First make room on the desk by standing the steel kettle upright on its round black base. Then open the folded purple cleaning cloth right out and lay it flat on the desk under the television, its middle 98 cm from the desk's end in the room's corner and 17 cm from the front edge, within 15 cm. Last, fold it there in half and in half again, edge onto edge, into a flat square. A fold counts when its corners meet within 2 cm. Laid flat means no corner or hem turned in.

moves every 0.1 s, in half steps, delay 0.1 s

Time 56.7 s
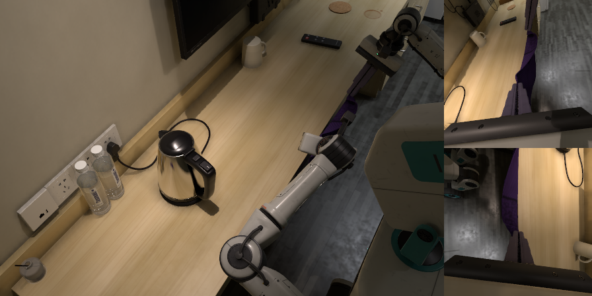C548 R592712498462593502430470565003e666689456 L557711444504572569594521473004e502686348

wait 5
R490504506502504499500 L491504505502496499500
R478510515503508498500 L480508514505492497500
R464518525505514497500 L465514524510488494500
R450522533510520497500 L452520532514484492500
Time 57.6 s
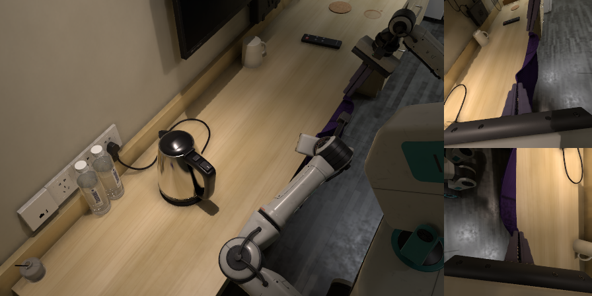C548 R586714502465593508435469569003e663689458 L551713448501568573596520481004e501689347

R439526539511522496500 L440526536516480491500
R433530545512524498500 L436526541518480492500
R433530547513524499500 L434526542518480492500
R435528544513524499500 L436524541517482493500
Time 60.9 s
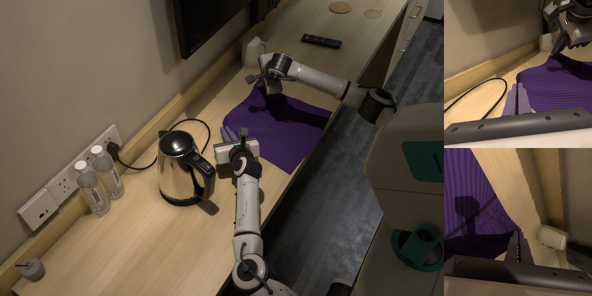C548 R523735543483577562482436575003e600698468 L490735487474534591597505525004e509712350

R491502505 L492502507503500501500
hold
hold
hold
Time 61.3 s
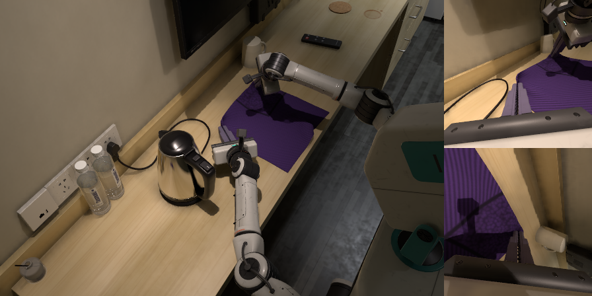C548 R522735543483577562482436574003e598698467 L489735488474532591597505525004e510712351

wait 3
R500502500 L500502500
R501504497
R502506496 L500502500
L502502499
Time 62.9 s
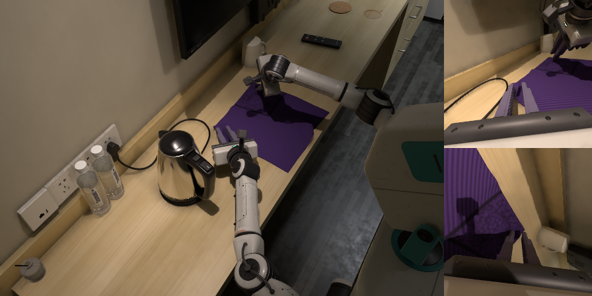C548 R522736543483577562482436574020e600698467 L489736487474532591597505525022e510713351

R507476484499498498500 L489484493502494503500
R511466478495496496500 L488474491499494503503
R519458473490492494500 L499458487497498502500
R529458470486486492505 L515448482494506501504e469462485
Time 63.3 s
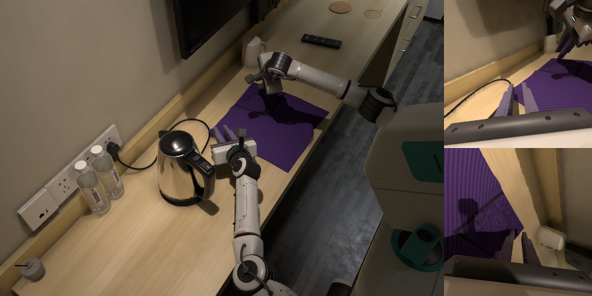C548 R525729538483579559478439576020e602695468 L487730485470532590595508529022e507711349

R541462470482482489500 L530452476487512501500
R548472471481478488508 L542462472482518501503
R553482472481474488500 L552472470479522500500
R559486474481474488504 L556480466475524500500
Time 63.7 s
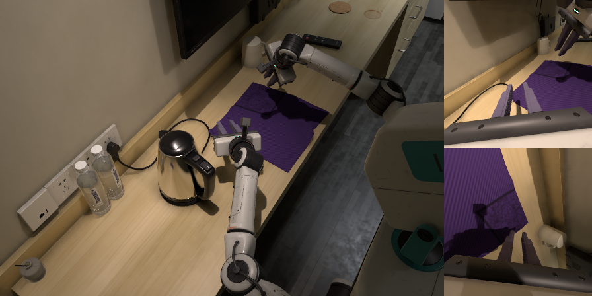C548 R535722531481587545460452578028e610691470 L496721479481543588598511516029e500701345

R559488474482474489500 L560484464475526500500
R558490472484474488500 L558488465475526500500
R555496471484476488500 L555494467475524500500
R550502471485478490500 L555500467476524502500
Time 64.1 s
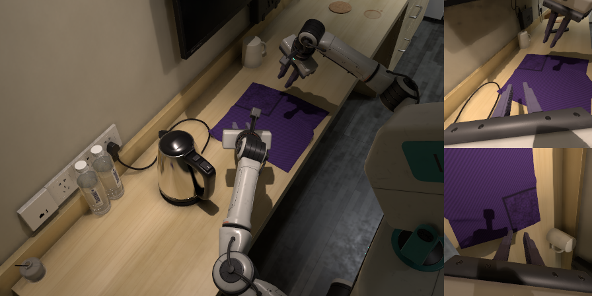C548 R548720525482594530441465573030e618690471 L508718471497559581599513495029e498693344

R547506473487480489500 L553510468476526502500
R543510471490484490500 L549516470475526500500
R541512470490484490500 L548516471477524499500
R542514472488484491500 L551514469478524501500
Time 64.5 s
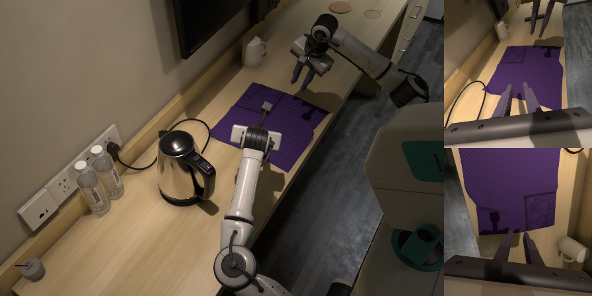C548 R558722519485597520429476566030e625690470 L520721464511572568596511474029e500690346

R542512472488484491500 L548516468476526502500
R543512471490484490500 L548516468475526500500
R542512472490486490500 L545514470478524501500
R536510475491486492500 L542514472480522502500
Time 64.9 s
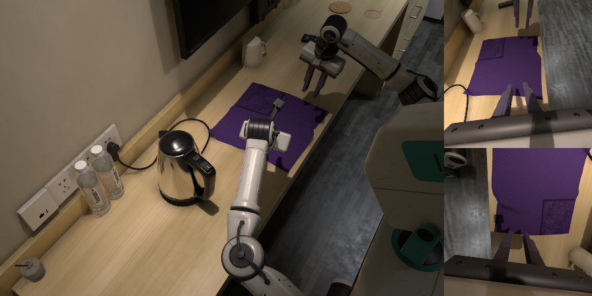C548 R566725513490599512421485559030e631691470 L529724458520582554590506456029e505687351

R529508482492488493500 L531510478482516501500
R518504487494494494500 L520506486488510500500
R509502495496498498500 L510504494
L503502498498502501500
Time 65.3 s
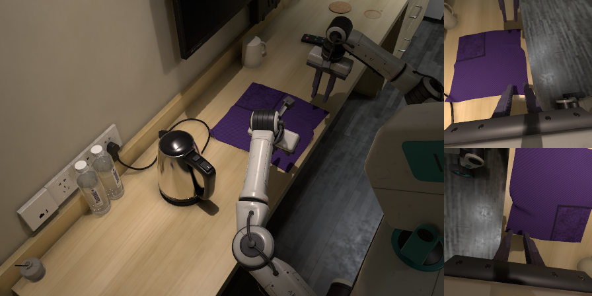C548 R571726510493600506416491554030e633691470 L536726454525587542584501446029e509686354

R500500500500500500500
R500500500
hold
R500504500 L500502500
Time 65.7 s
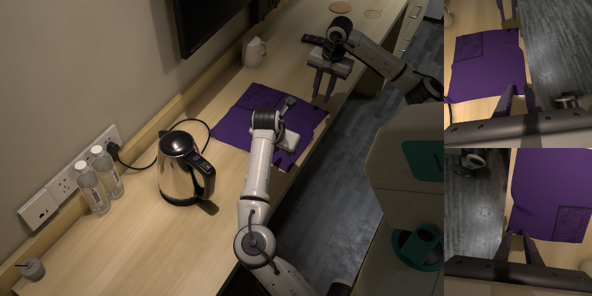C548 R571726510493600506416491554030e633691470 L536726454525587541584502446029e509686354

R502516499496502498500 L501514502502500499500
R502530499494504494500 L503528501502502496500
R502548499493504492500 L505544502502506495500
R504558500493504492500 L506554503502506496500
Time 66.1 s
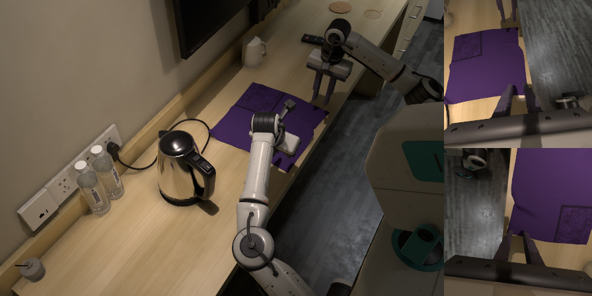C548 R572731509496600503417495556030e632693470 L536730454527587542583501445029e508690353

R504554500494504494500 L505550502
R502542499 L500540500502502499500
R500526500 L500526500
R500514500500498500494 L500514500499500498495
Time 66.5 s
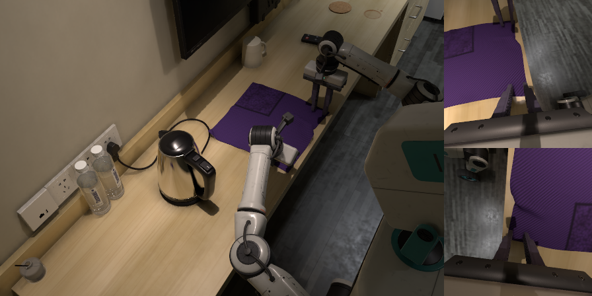C548 R572741509500600500418500557030e632695470 L537740454530585543582500443029e507695352

L500510500498498501500
R500510500500498500490 L500510500498498501490
R498510501500498500490 L497510502498496501500
R496510505499496498490 L493510504497496499492
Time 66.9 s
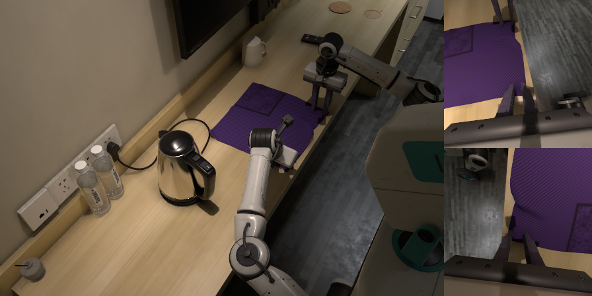C548 R572741509500600501417499556020e633695470 L537740454529585543583500444019e507695352

R494510506499496498490 L491510505
R494510506500498500490 L493510504498498501497
R496510505500498500497 L490510503499496503500
R494510506500496500495 L490510503498496501495
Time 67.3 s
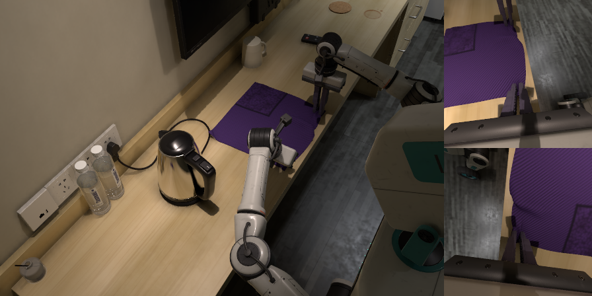C548 R571741510500600500416500555006e631695470 L536740455529585544584500445007e507695352

R491510505 L491510505498496501500
R491510505500498500500 L491510505
R492510507500496500500 L491510505498496501500
R492510507 L491510505
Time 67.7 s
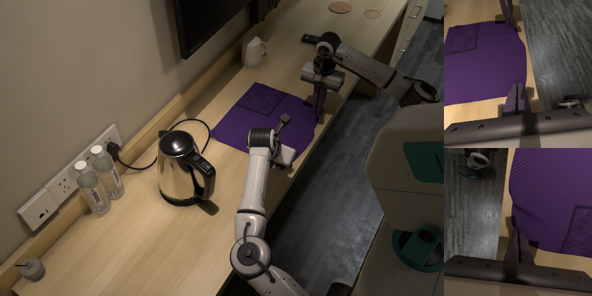C548 R570741511500600500415500552004e629695470 L535740456528585544585499447003e507695353

R496510505500498500490 L491510505499496503500
R498510504501496502500
R498504504501498502500 L494504501
R496494505501502502500 L492496502498500501500
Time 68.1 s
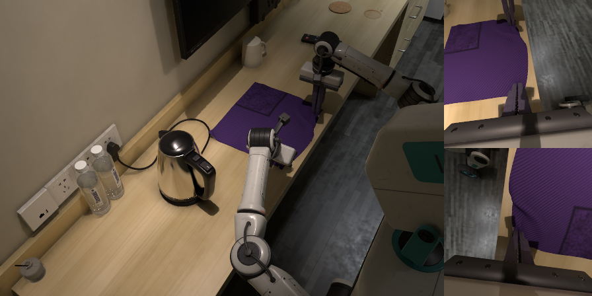C548 R570741511500600500414500551003e629695470 L535740456527585545586500448003e507695352

R495480507502502503500 L492482502498502501500
R495464507504502507500 L493468504500504500500
R494456510503504510500 L493458504
R495454512503504510500 L491456505503502501500
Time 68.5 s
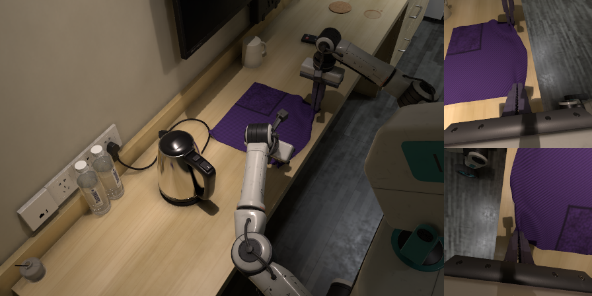C548 R569736512496600502415496553003e629693470 L533735457528586544585500447003e509691354

R494460510501502511500 L491458505
R496466509501500511500 L492462502503500501500
R498476508500500509500 L494474501
R498484505501500506500 L497484502
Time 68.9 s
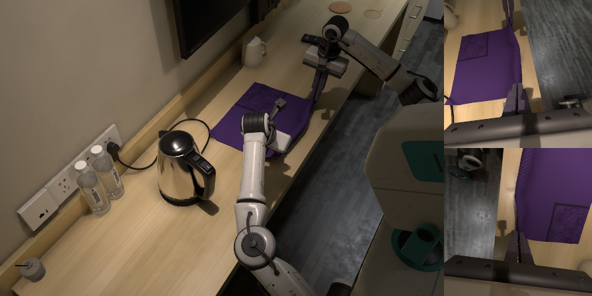C548 R568728515488599503417489554003e630691470 L531726457527585545584501446003e509687354

R499494503
hold
hold
R500500500
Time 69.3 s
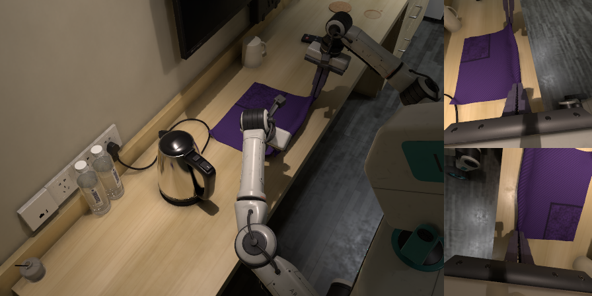C548 R568726515487599503417487554003e630691470 L531725458527585545584501446003e510686354

hold
hold
hold
R497496502502500503500 L497496502504498502500
R493490504505500509500 L493488504508498507500
